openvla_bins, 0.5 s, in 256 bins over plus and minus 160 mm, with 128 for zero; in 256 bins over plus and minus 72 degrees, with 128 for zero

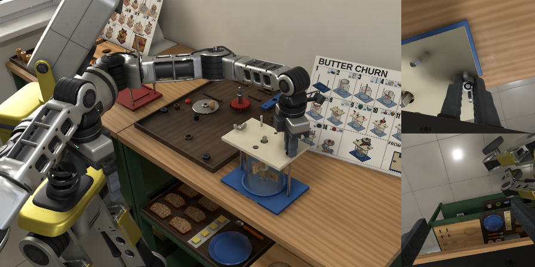R -213 100 988, 7 81 58, -71 -37 60, 110. L 239 44 1272, 7 81 58, 25 55 -80, 15. Base. Camera 970, -7 -81 -58

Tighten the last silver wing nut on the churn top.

128 128 128 128 128 128 255 127 128 127 134 194 175 0 128 128 128
